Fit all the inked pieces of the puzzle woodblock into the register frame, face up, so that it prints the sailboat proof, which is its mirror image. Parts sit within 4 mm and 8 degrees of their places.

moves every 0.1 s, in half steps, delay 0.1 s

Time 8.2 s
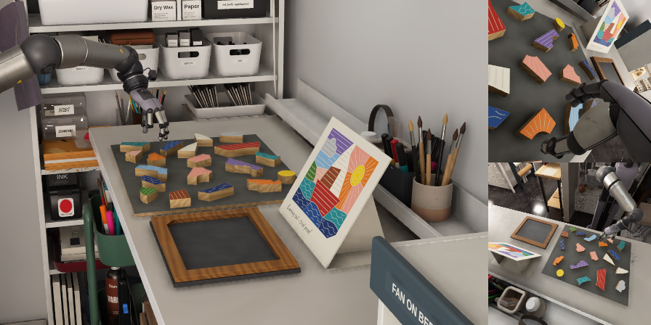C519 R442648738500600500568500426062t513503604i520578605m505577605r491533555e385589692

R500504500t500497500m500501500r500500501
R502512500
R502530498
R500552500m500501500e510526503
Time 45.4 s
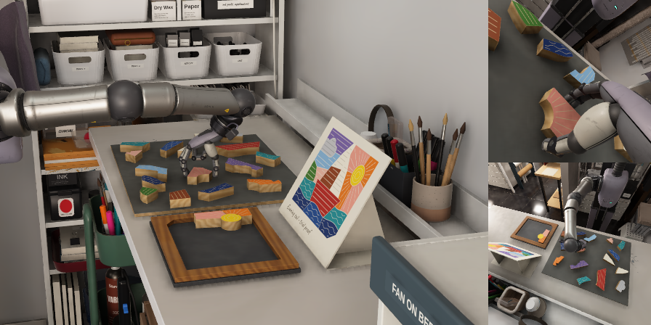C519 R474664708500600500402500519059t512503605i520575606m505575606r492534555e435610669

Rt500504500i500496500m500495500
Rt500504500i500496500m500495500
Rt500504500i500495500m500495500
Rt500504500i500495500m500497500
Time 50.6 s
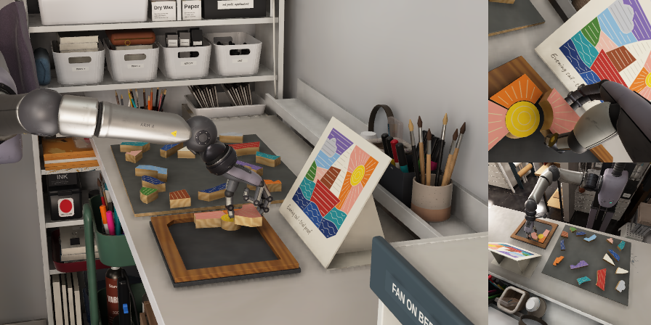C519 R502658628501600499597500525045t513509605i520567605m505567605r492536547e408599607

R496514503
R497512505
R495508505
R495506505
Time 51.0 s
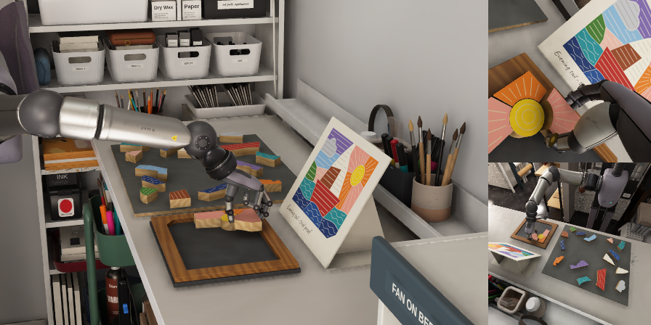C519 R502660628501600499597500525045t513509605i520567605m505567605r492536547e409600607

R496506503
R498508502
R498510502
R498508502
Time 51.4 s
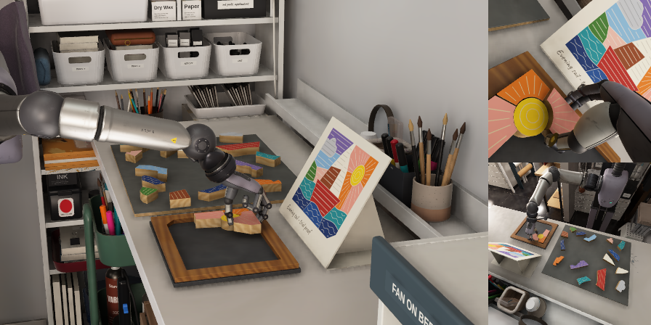C519 R502662629501600499597500525045t513509605i520567605m505567605r492536547e409600607

R498506502
hold
hold
hold
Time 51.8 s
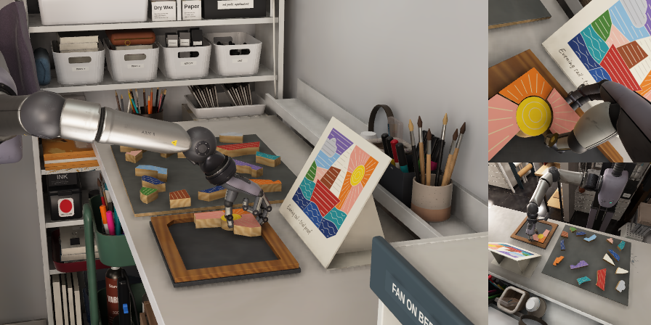C519 R502663629501600499597500525045t513509605i520567605m505567605r492536547e409600608

Rt499509499i500496500m500495499
Rt500503500i500499500m500498500
Rt500499500i500501500m500501500
Rt500498500i500502500m500502500
Rt500497500i500504500m500503500
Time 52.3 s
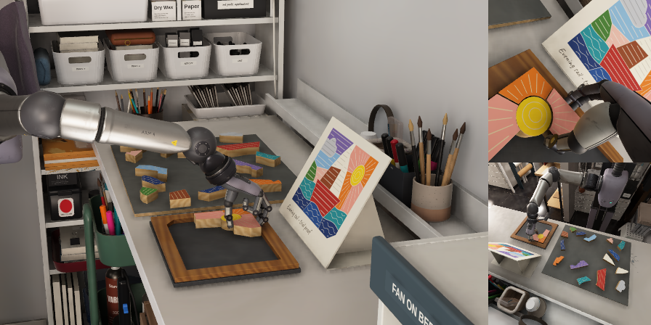C519 R502663629501600499597500525048t512507605i520568605m505568606r492536547e409600608

Rt500496500i500505500m500504500
Rt500497500i500505500m500505500r500499501
Rt500499500r500499504
Rt500501500r500498505
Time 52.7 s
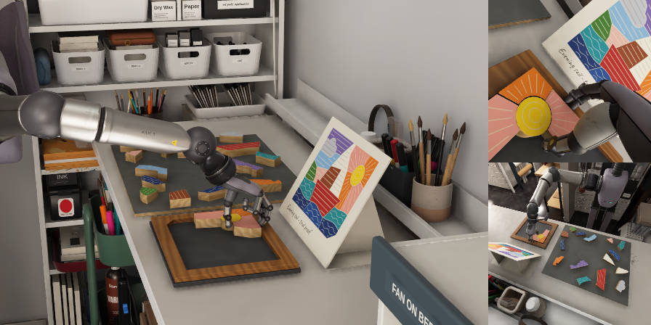C519 R502663629501600499597500525057t512504605i520573605m506573606r492535547e409600608

Rr500498505
Rr500500505
hold
hold
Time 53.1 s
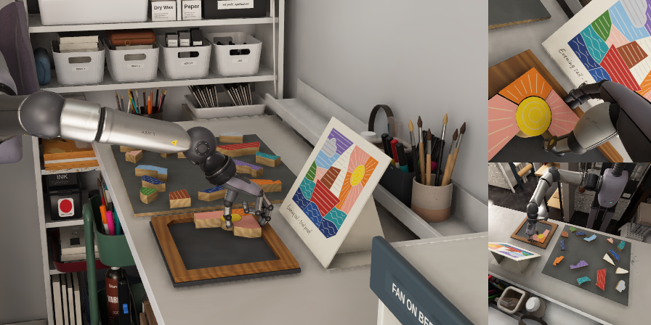C519 R502663629501600499597500525057t512505605i520574605m506574606r492534554e409600608

R498482502t500504500i500495500m500495500r500500501
R498466502
R499454508500496500500t500504500i500495500m500495500
R499452518500490498500t500504500i500497500m500497500
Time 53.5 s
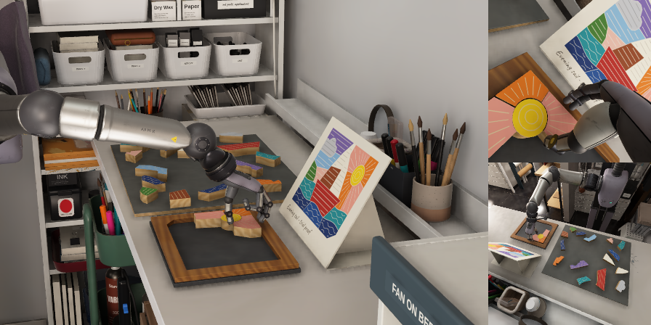C519 R502660629501600499597500525049t512508605i520570605m506570606r492534555e409600607

R502450542499476496500
R506452572497460494500t500503500i499497500m500497499
R511464607497440492500i500499500m500499500
R513480635494424489500t500503500i500498500m500498500
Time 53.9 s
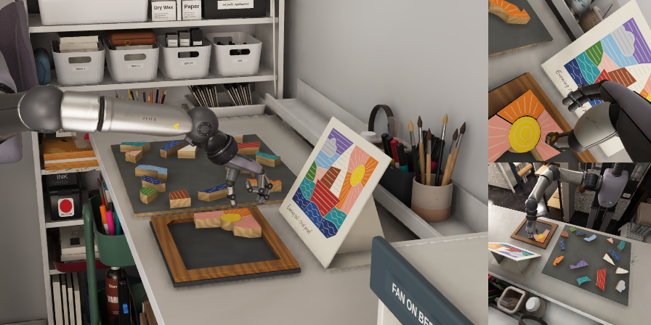C519 R503652636503600498592498539042t512511605i520566605m505566605r492534555e409598608

R516492653494414487500t500500499i500501500m500501500
R517496661494410487500
R516498665492408487500t500499500i500501500m500501500
R515502663490408487500
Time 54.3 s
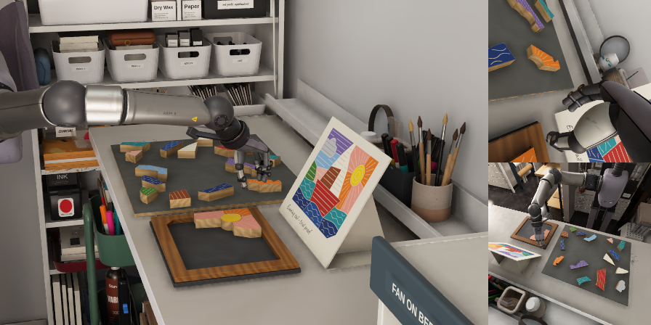C519 R506651660510599497564495577042t513512604i520567605m505567605r492534555e417598617

R514506654488414488500e568532605
R511510636490424487500
R507514606492442489500
R503514574495458493500
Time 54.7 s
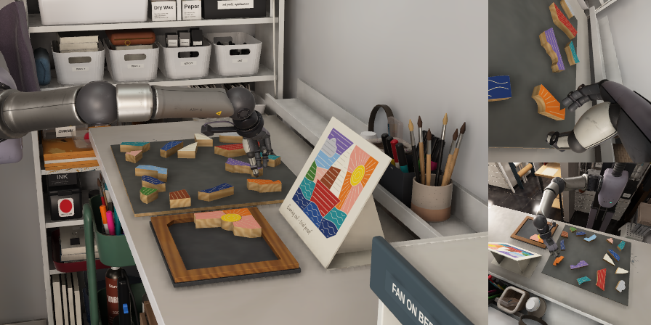C519 R509652684518598498522498597042t512512604i520567605m505567605r492534555e429602633

R500510542495476497500
hold
hold
hold
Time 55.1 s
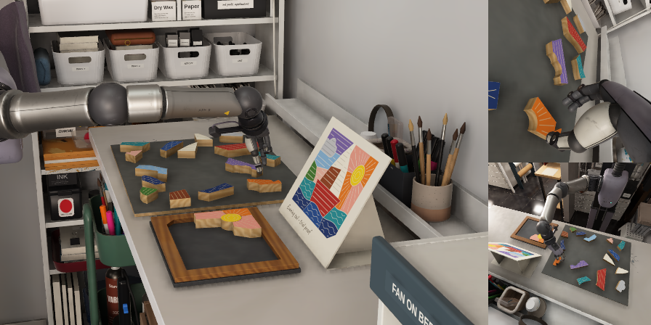C519 R510654691520598498508500600042t512512604i520567605m505567605r492534555e433605642

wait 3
R500514500
R504530499
R506540501
R506540501
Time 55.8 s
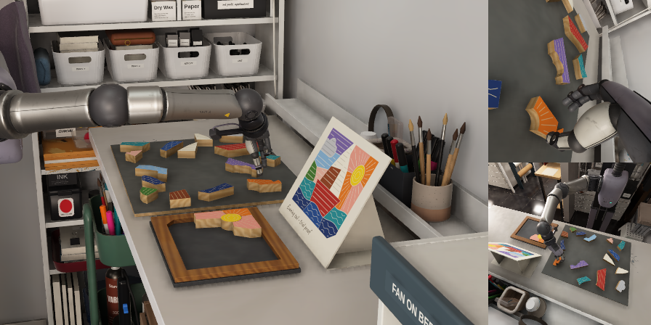C519 R510656691520598498508500600042t512512604i520567605m505567605r492534555e433606643

R506534501
R504528501
R502520500
R500514502
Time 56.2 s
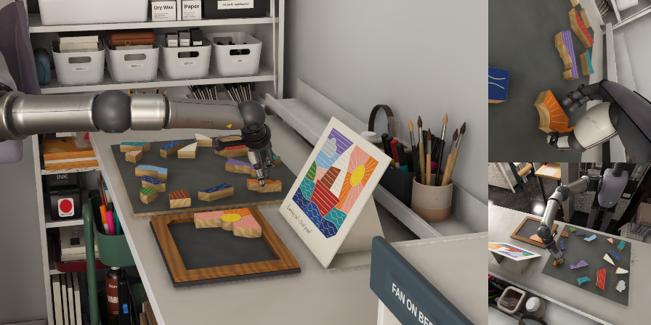C519 R512662691520598498508500600042t512512604i520567605m505567605r492534555e434609645

hold
hold
R498500500
hold
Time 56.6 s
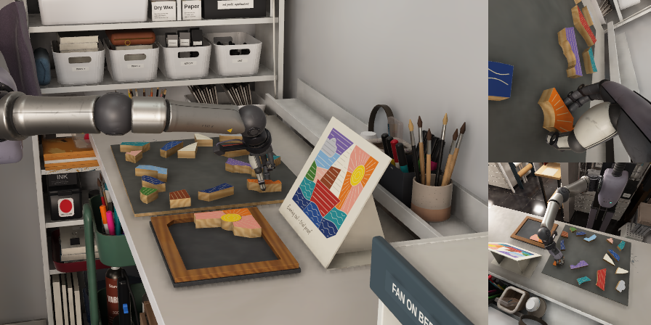C519 R512664691520598498508500600042t512512604i520567605m505567605r492534555e434610646

R498498500
hold
Rt500505500i500495500m500495500
hold
Rt500505500i500495500m500495500
Rt500504500i500495500m500495500
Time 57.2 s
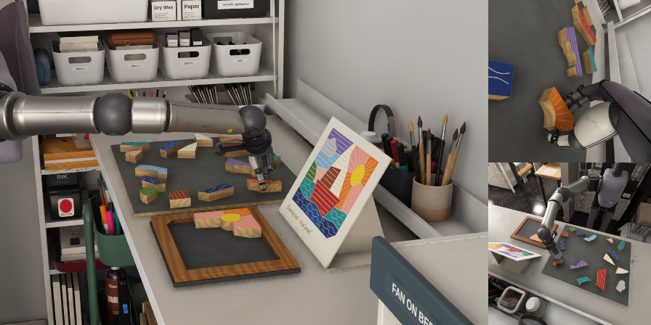C519 R512664691520598498508500600036t513515605i520563605m505563605r492534555e434611646

Rt500504500i500495500m500495500
Rt500499500i500499500m500495500
Rt500504499i500498499m500499499
Rt501509498i499496499m500498499r500500498
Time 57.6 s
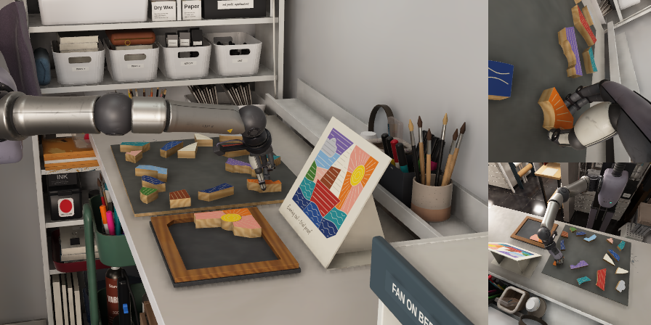C519 R512664691520598498508500600031t512516605i520560606m506559606r492534555e434611646

Rt501514497i499495499m500497498
Rt501512498m500496499r500500497
R496492503i499493499m499495498
R498480500r500500498
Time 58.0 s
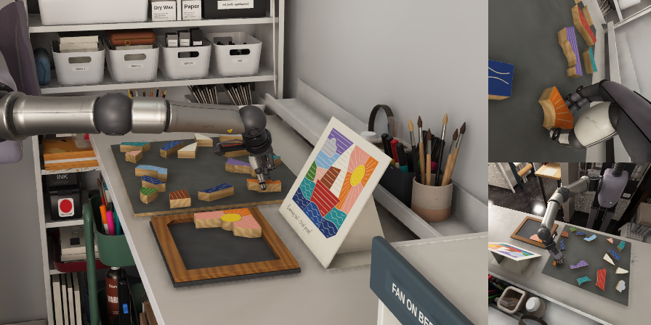C519 R512664691520598498508500600029t513518604i520560605m506560605r492534553e434611646

R498468498r500500498
R499458496502504500500
R500452488506516501500r500500498
R504448473510532503500
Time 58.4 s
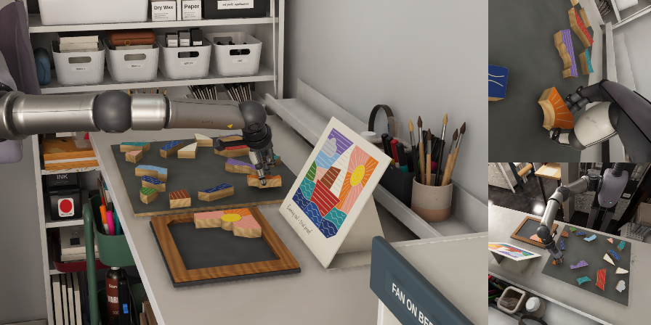C519 R512660690520598498509500600029t513518604i519560606m505559605r492534551e434609645

R506456455515550508500r500500498
R507468438520570511500
R508480426522582513500
R505490422524590515500r500501499e461472427
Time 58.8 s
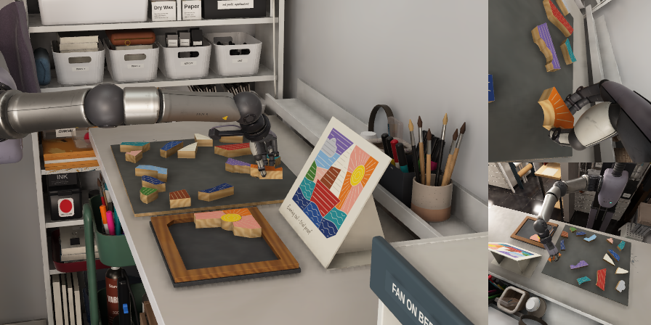C519 R513653684517599501532494594029t513518604i519560606m505559605r492534549e431604638

R501494423523594517500
R497496426523594519500
R494496428519594520500
R490498429517594522500t500511497r500501499
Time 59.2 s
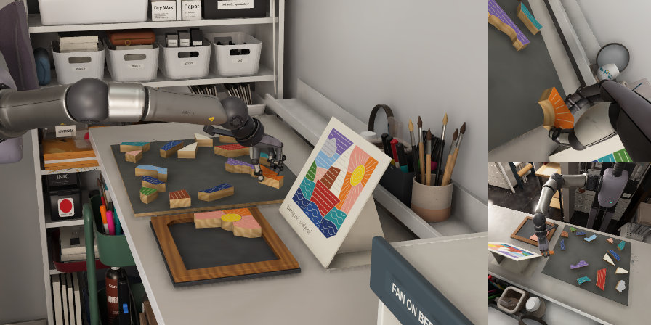C519 R514653672510599506575489565029t513518604i519560606m505559605r492535548e425598627

R488498429515596522500
R484498430514596524500
R480496428512596525500
R474494429510596527500e488440546
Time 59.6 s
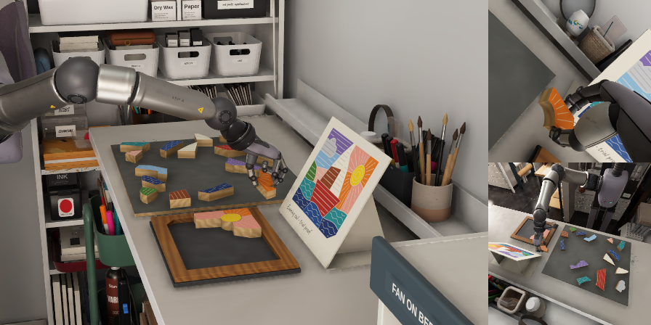C519 R512653661502599513598496517028t512518604i519559606m505559605r492536547e421587628

R470494432506598527500e493452548
R466496434504596530500e499464549
R463496437502596530500e503474548
R459496441501594532500e508486545
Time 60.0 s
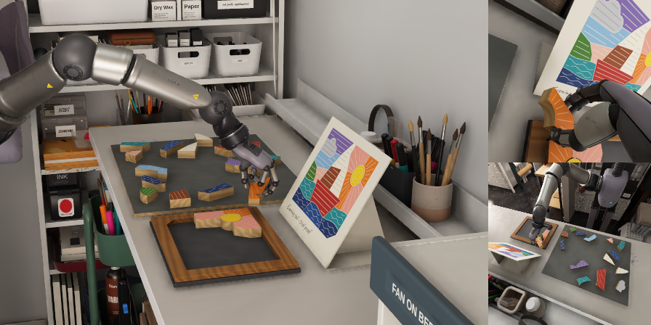C519 R507653649494598519593512465028t512518604i519559606m505559605r492536547e419578636

R454498444499594535500e512496541
R450498447497594537500e517506534
R444498447495592537500
R440500450495592539500
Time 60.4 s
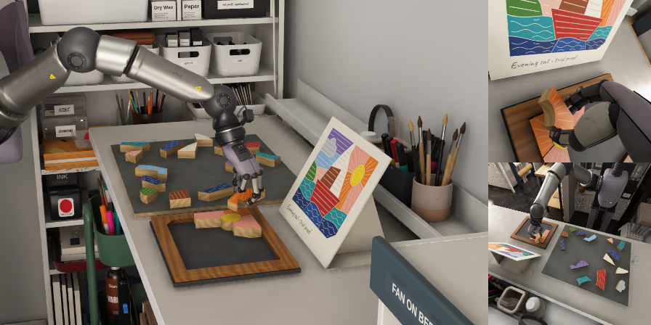C519 R501652639488596524559527424028t512518604i519559606m505559605r492536547e421577642

R439502454494586539500
R442504460493578537500
R449506469492564531500
R461510479495548523500
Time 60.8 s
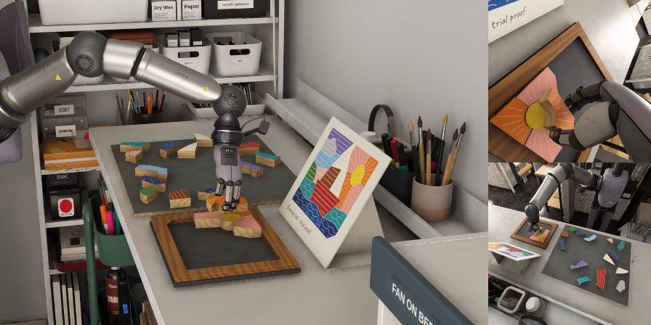C519 R491653631481594529510531405028t512518604i519559606m505559605r492536547e424580645

R474510488496530515500
R485506494497516508500
hold
hold
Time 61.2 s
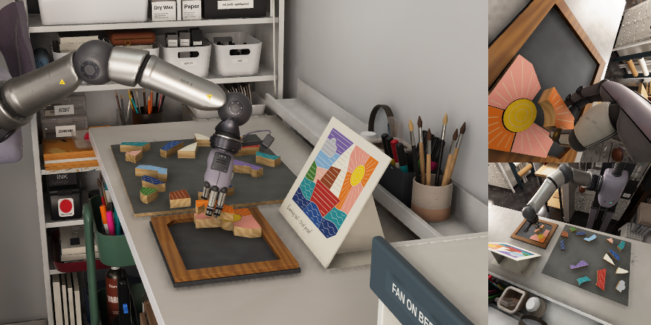C519 R486654628478592531486529405028t512518604i519559606m505559605r492536547e426584646

hold
hold
R496500501499500494500
R494504501500502488500
R494504501500502488500
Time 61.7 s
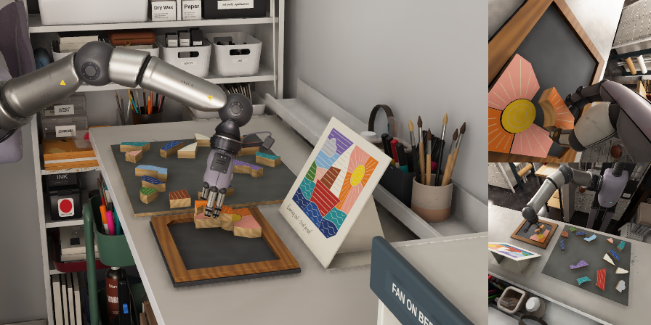C519 R486655628478592531485528405028t512518604i519559606m505559605r492536547e427584646

R496506501
R498508500
R498512502
R498514502
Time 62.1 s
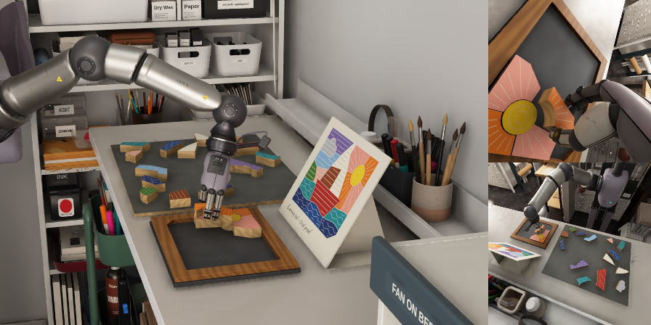C519 R486656628483593531485529405028t512518604i519559606m505559605r492536547e425582645

R496516503
R496516503
R498516500
R498516500
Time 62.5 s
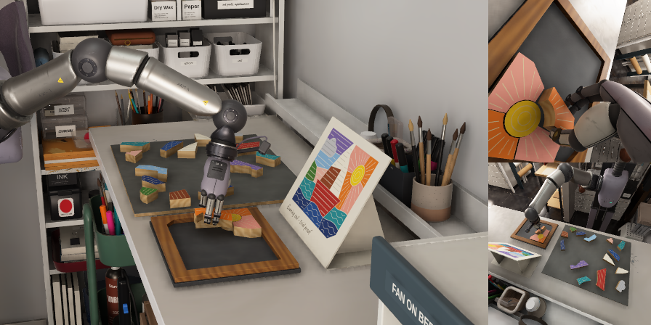C519 R486659628483593531485529405028t512518604i519559606m505559605r492536547e426583645

R498514502
R501510504
R503506506
hold
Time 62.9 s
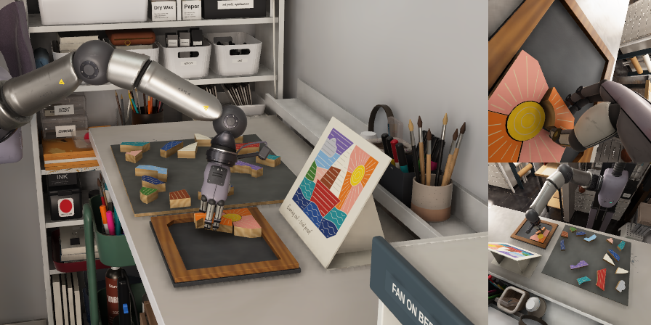C519 R486661628483593532485529405028t512518604i519559606m505559605r492536547e426584646

R501500504
hold
R498498502
Rt501511498i500493498m501496499
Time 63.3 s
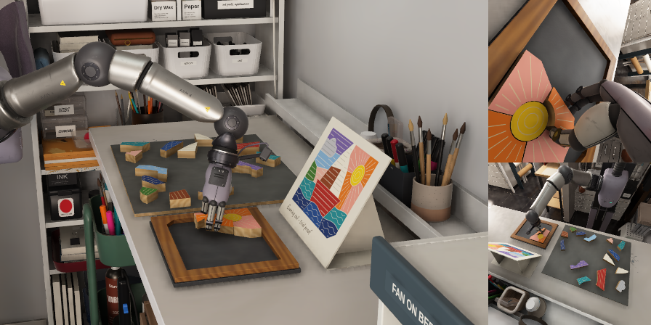C519 R486662629483593531485529405028t512518604i519559606m505559605r492536547e427585646

hold
hold
hold
hold
Rt501507499i499496499m500497500
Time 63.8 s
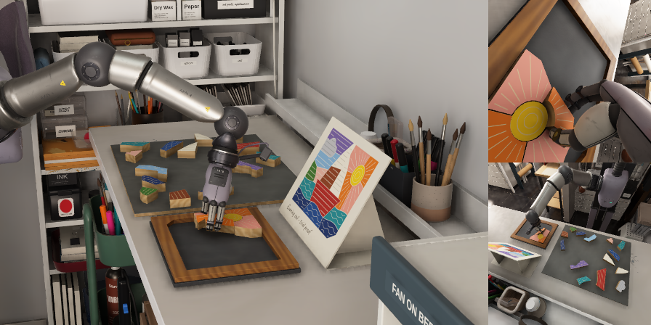C519 R486662629483593531485529405028t512518604i520559605m506559605r492536547e427585646

Rt500502500i500499500m500499500
Rt500499500i500501500m500501500
Rt500498500i500502500m500502500
Rt500497500i500504500m500504500
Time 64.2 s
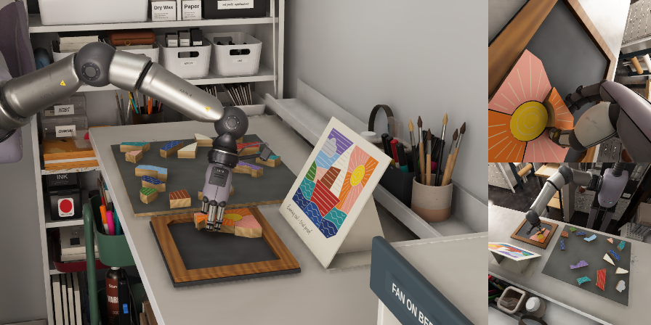C519 R486662629483593531485529405031t512517604i520560605m506560605r492536547e427585646

Rt500496500i500504500m500504500
Rt500497500i500504500m500504500r500499502
Rt501498500r500499504
Rr500499504
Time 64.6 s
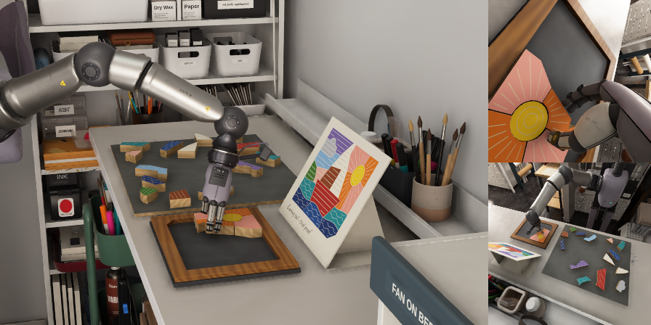C519 R486662629483593531485529405039t512513604i520565605m506565605r492536547e427585646

Ri500501500m499501500r500499505
R498498502r500499504
R499496506r500499504
R499496510r500500502
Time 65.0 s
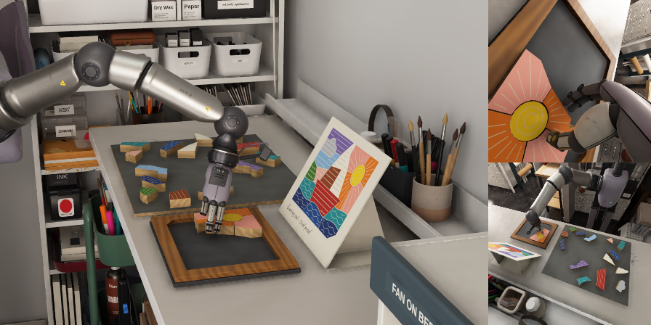C519 R486662629483593531485529405041t512512604i520566605m505566605r492534553e427585646

R499496510
R499496510
hold
hold
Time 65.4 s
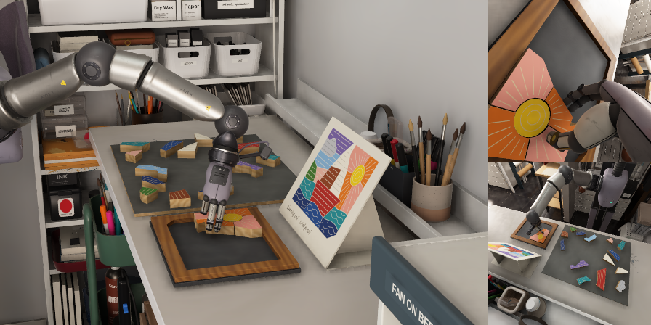C519 R487662630483593531485529405041t512512604i520566605m505566605r492534555e427584647

R498494500
hold
R498492498
hold
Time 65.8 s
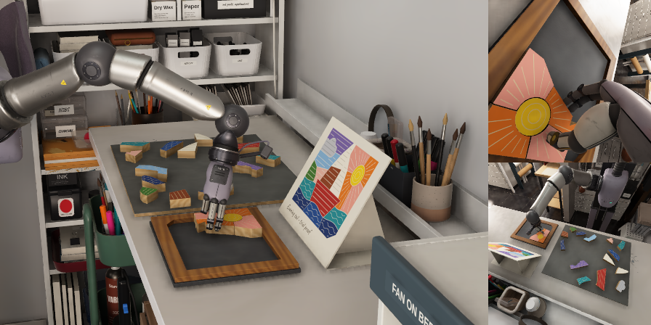C519 R487661630483593531485529405041t512512604i520566605m505566605r492534555e427584647

hold
hold
R496482503
R496468503
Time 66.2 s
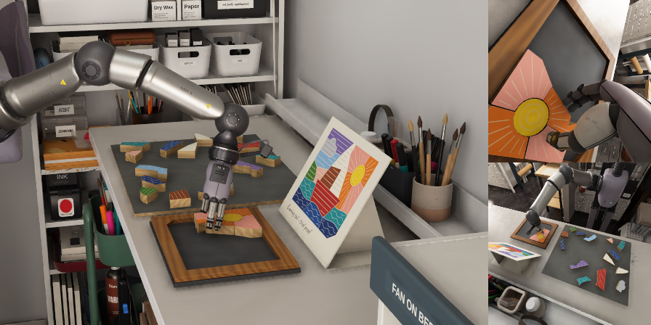C519 R487661630483593531485529405041t512512604i520566605m505566605r492534555e427584647

R495456509500498498500e487480496
R495452519500494498500
R488456546499486494500
R483464579499476490500
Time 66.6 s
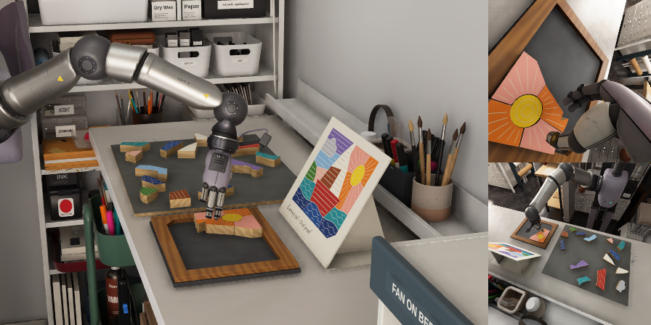C519 R486655632483593531487529405041t512512604i520566605m505566605r492534555e425581646

R477476620496464484500
R469486650495454480500e454430561
R466492669495446479500e453438569
R463496677497444478500e454448575
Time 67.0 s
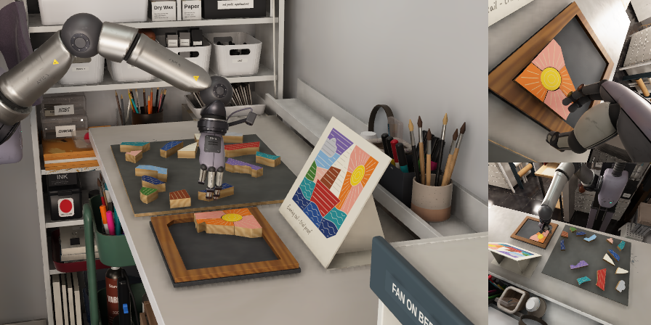C519 R483651651485595526509527404041t512512604i520566605m505566605r492534555e419571654

R463498679497442478500e456460585
R463498681495442480500e458470589
R463498681493442481500e461480593
R461500681493442483500e463490592
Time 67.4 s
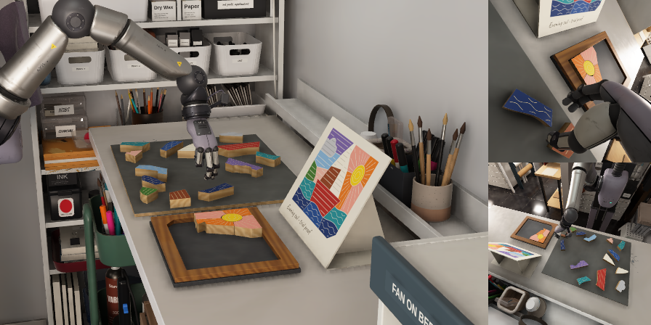C519 R478651679490598519543522412041t512512604i520566605m505566605r492534555e412564667

R461500681494442485500e465498592
R463500681494442485500e466506590
R463500681492442487500e470514585
R463500681492440487500e484524573
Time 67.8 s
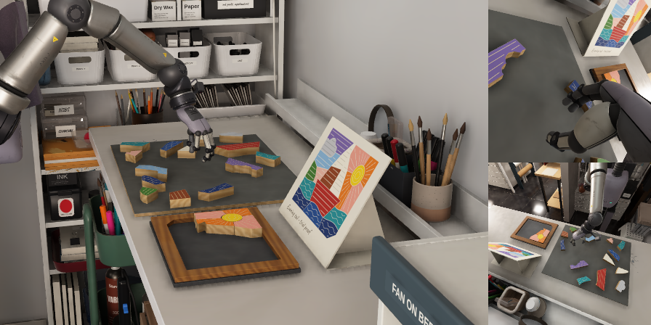C519 R473651708494599512570513430041t512512604i520566605m505566605r492534555e406563682

R461500681490440489500e502534556
R463500679490440489500e522544543
R467502666491446491500e535554535
R471506648493452491500e537558533
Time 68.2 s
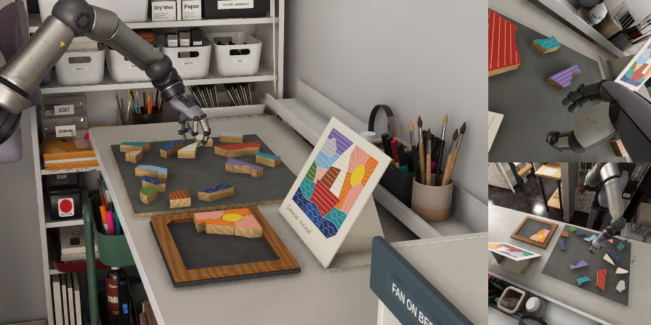C519 R467651737497600504590505457041t512512604i520566605m505566605r492534555e405568693

R478508612495464493500e528552528
R483510579497474494500e522542523
R490508544
R495504521
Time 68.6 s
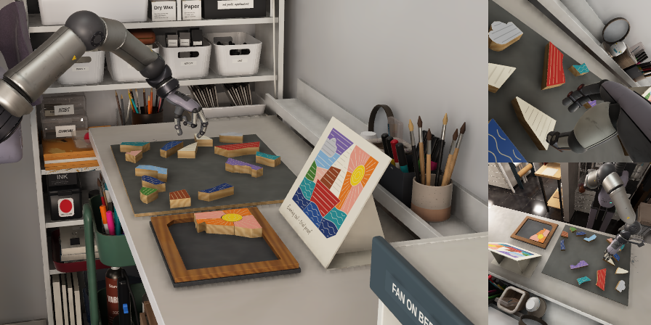C519 R464653755500600500597500476041t512512604i520566605m505566605r492534555e410576698

R499500506500496500500
hold
hold
hold
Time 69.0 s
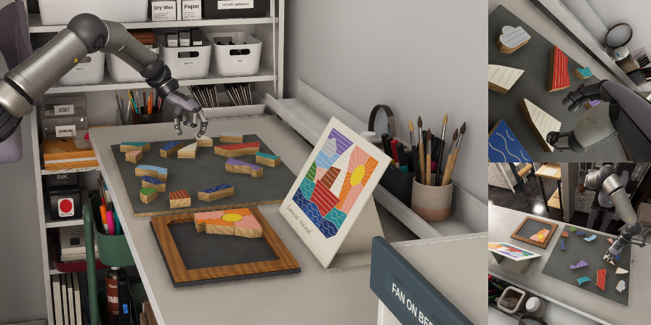C519 R464653757500600500598500478041t512512604i520566605m505566605r492534555e411578699

R498516500e510512499
R498532502e516522500
R498542502e518528501
R498542502
R498536500
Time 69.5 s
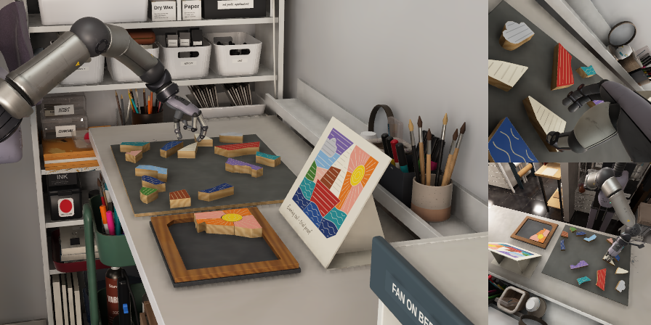C519 R464657757500600500598500478041t512512604i520566605m505566605r492534555e413581699

R498530500
R498522500
R498516500e510512499
hold
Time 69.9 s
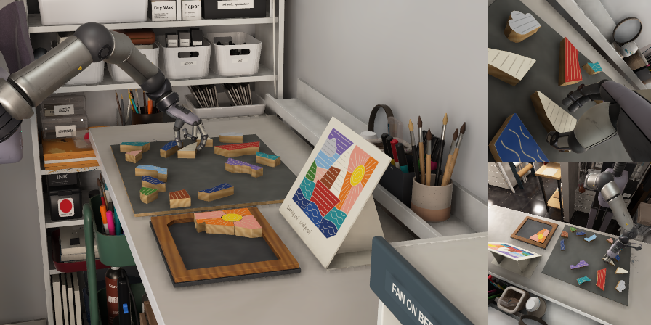C519 R464662757500600500598500478041t512512604i520566605m505566605r492534555e414584700

hold
hold
hold
hold
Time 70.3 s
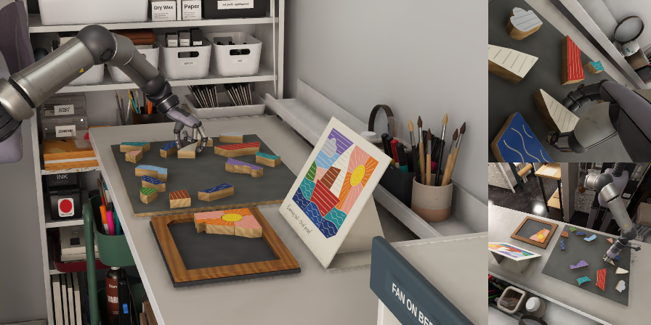C519 R464664757500600500598500478041t512512604i520566605m505566605r492534555e415585699

hold
R500500498
hold
hold
R498498498
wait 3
Rt500505500i500495500m500495500
hold
